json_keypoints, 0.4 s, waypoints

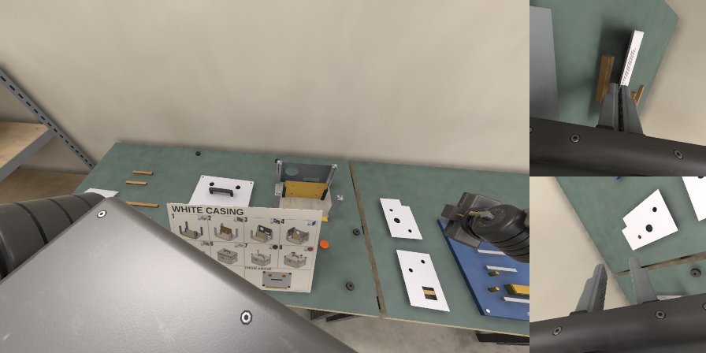R 583 -260 255, 67 0 -74, -74 0 -67, 29. L 89 863 42, 79 31 -53, 49 20 85, 2. Base. Camera 117 38 733, 54 31 -78, 49 -87 0
{"right": {"points": [502.4, -260.6, 344.2, 601.1, -260.0, 271.7, 564.4, -260.2, 238.5]}, "left": {"points": [-5.1, 825.8, 106.4, 94.7, 865.7, 51.9, 83.6, 861.2, 32.9]}, "base": [0.0, 0.0, 0.000]}

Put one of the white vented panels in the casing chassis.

{"right": {"points": [502.2, -260.7, 344.4, 600.9, -260.0, 271.9, 564.2, -260.2, 238.8]}, "left": {"points": [10.1, 827.2, 189.3, 107.5, 862.7, 127.9, 96.5, 859.0, 111.6]}}
